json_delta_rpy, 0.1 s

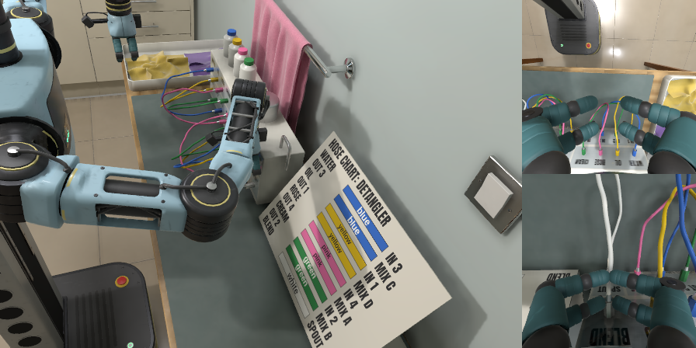R 492 -54 899, 0 1 -100, 3 100 1, 0, tips 19 -6 109, 19 7 109, -19 11 108, -19 -12 108. L 273 312 1021, 0 0 -100, 0 100 0, 24, tips 19 20 109, 19 -20 109, -19 -20 109, -19 20 109. Base. Camera 224 -723 1590, 31 65 -69, 93 -34 10

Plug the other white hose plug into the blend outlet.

{"right": {"grip": 0.07, "thumb": {"thumb_x": 0.0, "thumb_y": -9.1, "thumb_z": 2.0}, "index": {"index_x": 0.0, "index_y": 10.0, "index_z": 4.0}, "middle": {"middle_x": 0.0, "middle_y": 8.0, "middle_z": 4.0}, "ring": {"ring_x": 0.0, "ring_y": -9.0, "ring_z": 4.0}}, "left": {"position": {"x": -0.4, "y": -0.1, "z": 0.1}}}
